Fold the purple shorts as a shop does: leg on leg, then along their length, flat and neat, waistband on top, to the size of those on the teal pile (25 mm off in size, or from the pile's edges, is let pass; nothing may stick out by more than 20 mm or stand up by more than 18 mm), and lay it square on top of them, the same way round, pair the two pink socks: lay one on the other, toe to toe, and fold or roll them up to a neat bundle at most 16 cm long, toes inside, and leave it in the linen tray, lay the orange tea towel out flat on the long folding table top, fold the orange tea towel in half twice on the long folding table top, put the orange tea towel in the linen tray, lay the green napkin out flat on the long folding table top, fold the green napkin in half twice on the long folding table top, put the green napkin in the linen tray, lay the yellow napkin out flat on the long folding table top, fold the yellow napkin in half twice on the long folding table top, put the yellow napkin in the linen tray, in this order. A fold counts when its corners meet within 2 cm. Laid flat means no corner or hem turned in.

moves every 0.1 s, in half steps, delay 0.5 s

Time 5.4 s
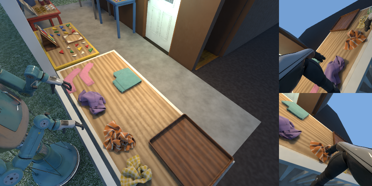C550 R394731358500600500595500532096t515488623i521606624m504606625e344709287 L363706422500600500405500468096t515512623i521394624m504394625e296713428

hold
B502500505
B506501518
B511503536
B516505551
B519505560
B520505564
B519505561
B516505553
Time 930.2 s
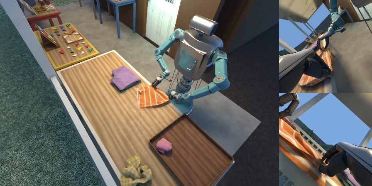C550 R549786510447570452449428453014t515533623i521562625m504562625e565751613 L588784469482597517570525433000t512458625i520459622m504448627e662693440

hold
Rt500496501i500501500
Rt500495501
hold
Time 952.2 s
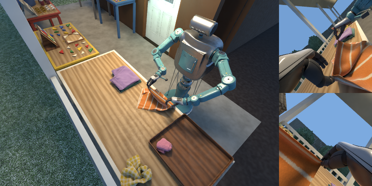C550 R530758484447570452449429452000t516548624i522553626m504545621e556739592 L574758433462592510589539476039t516481624i521426625m504427625e674692438

L500498500
hold
hold
hold
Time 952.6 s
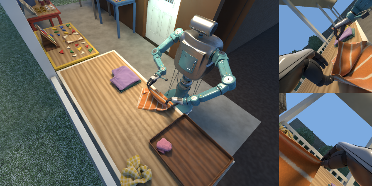C550 R530758484447570452449429452000t516548624i522553626m504545621e556739592 L574758433462592510589539476036t515478624i521428625m504427625e674692438

L508486496
L517470490
L528454489500498503500
L538450489502494507500
Rm501498500 L552452494502488517500t498504501
L560456503504484525500
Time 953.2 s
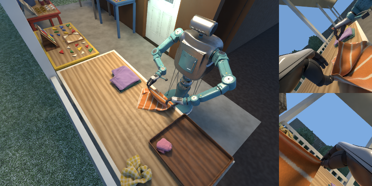C550 R530758484447570452449429452000t516548624i522553626m504545621e556739592 L575758433462592510589539476036t515478624i521428625m504427625e675691438

L569462515506480529500t500501500
L572468521506480529500
L560478520503484522500
L544486515502490517500
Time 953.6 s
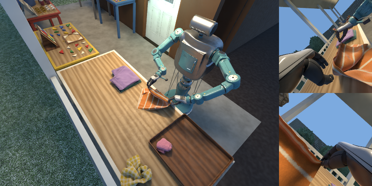C550 R530758484447570452449429452000t516548624i522553626m504544621e556739592 L581748431458590510588543479035t515477624i521428625m504427625e687688438

L523494510
hold
hold
hold
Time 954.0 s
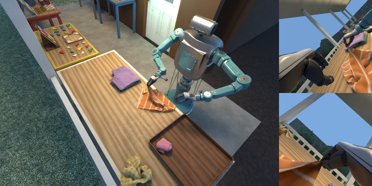C550 R530758484447570452449429452000t516548624i522553626m505544622e556739592 L594740434440580505580560493036t515479624i521428625m504427625e709694443

hold
hold
hold
hold
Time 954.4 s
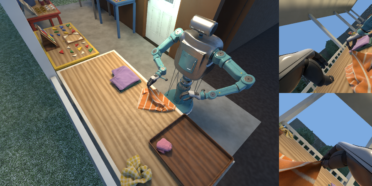C550 R530758484447570452449429452000t516548624i522553626m505544622e556739592 L598739435436577504577564495036t515479624i521428625m504427625e713695445

hold
R499474502498498503500 L505504506500500503500
R500446503492498507500e485484506 L510510513501500508500
R500418503490496510500 L518514519502500514500
R503404500488496513500 L523516522500500517500
R500398500486496515500e478474503 L526518522500500520500
R502404501486496512500 L522520521501498518500
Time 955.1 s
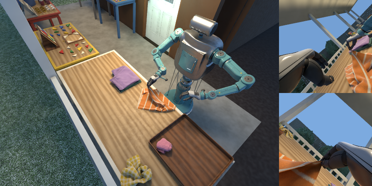C550 R530756484447569451449428453000t516548624i522553626m505544622e555739592 L599739436435576504576565495036t515479624i521428625m504427625e713695445

R502414501484500505500 L517518520509496514500
R500424503480506497500 L514516521519492512500
R499430502474512488500e504496478 L511516518526488509500
R500432500470516483500 L508516519532486507500
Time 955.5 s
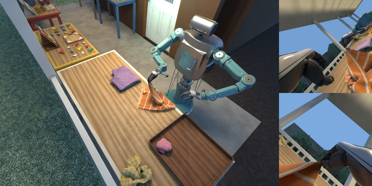C550 R530737484443560444457420458000t516548624i522553626m505544622e551734593 L603742440427568505568573496036t515479624i521428625m504427625e717697447

R501434498470518480500 L508518519536486505500
R501434498470518480500 L508518519536486505500
R500436500470518480500e515492454 L508516519535486507500
R500438500471518478500 L506516519535486507500
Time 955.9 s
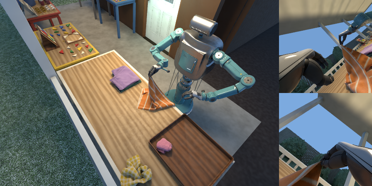C550 R530720485441553438455416471000t516548624i522553626m505544622e550732591 L606745444421560508561579509036t515479624i521428625m504427625e718699447

R499438502471518478500 L506516519536486505500
R499440502471518478500 L507516518536486505500
R499442502470518480500 L507514518536486505500
R499444502470518480500e522478451 L506514519536486505500
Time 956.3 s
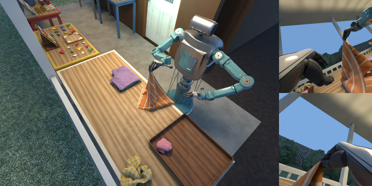C550 R530706484441547435440420496000t516548624i522553626m505544622e553732582 L607749448417554514555576535036t515479624i521428625m504427625e718701448

R499448502470518480500 L504514518536484505500
R499450502471518478500e513464457 L503516520535484507500
R497454500471518478500e501450463 L503516520535486507500
R497454500471518478500e494440468 L501516518536486505500
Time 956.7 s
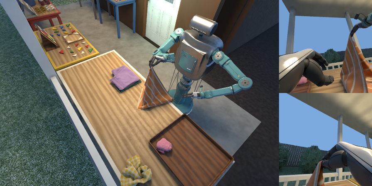C550 R530693485440543433430432520000t516548624i522553626m505544622e558729571 L609752452414546519548565559036t515479624i521428625m504427625e717704448

R497458500470518480500e494440471 L500514517536486505500
R497464500473518480500e496440475 L500514517536486505500
R496468502471518478500e500442477 L500514517536486505500
R496470502471518478500e500442480 L497512518535486507500
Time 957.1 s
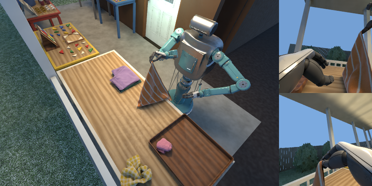C550 R529682485437538432424450542000t516548624i522553626m505544622e560721563 L609754456410537520538548579036t515479624i521428625m504427625e715708448

R494474501471518478500e502446481 L494514518535486507500
R496480499473516480500e505450484 L494514515535486504500
R497486498478514483500 L493510512528488503500
R498492499484510488500e507478490 L496506509519492502500
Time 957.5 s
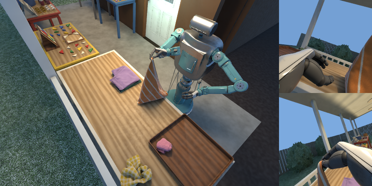C550 R528674485434533433425472560000t516548624i522553626m505544622e560709557 L609757460406529520528526592036t515479624i521428625m504427625e713712448

L499504504510496500500
L499500502504498501500
hold
hold
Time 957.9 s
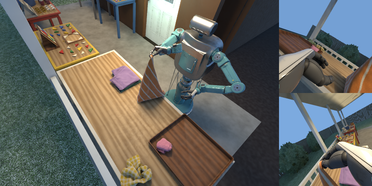C550 R527670485430530435431495572000t516548624i522553626m505544622e561699554 L608759463404521516518504598036t515479624i521428625m504427625e710717449

hold
hold
R500494500498500499500e507500498 L500494500e502494501
R502482501e518500493 L500484500e506488505
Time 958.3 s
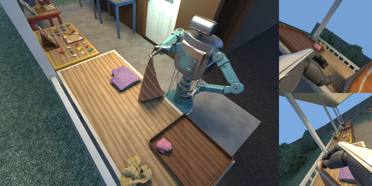C550 R527670485430530435432499573000t516548624i522553626m505544622e561698553 L607760464403520515515500599036t515479624i521428625m504427625e710718449

R503470502e524494491 L503474500e511480508
R502464501499500502500e528486493 L503464500e514472511
R500454500e529474494 L500454500e513464512
R502446501e530464493 L499446502e513460512
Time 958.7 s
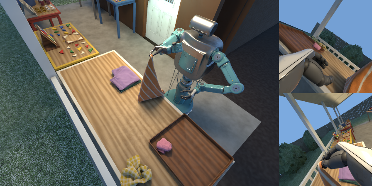C550 R527669485430530435432500573000t516548624i522553626m505544622e561698553 L607759464403520515516500599036t515479624i521428625m504427625e710718449

R502448501e528462493 L500448500e513460510
R500456500e522464497 L500454500e508462509
R501456498e522462497 L500456500e508462509
R500458500e518460499 L500458500499500502500e507462508
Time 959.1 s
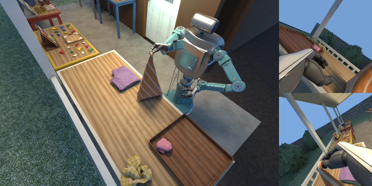C550 R527661485430529435432500573000t516548624i522553626m505544622e567695551 L608752464403520515516500599036t515479624i521428625m504427625e713712451

R500458500e518460499 L501458498e507462508
R500458500e518460499 L500456500e507462508
R500454500e518458499 L500456500e507460508
R500454500e518456499 L500456500e507460508
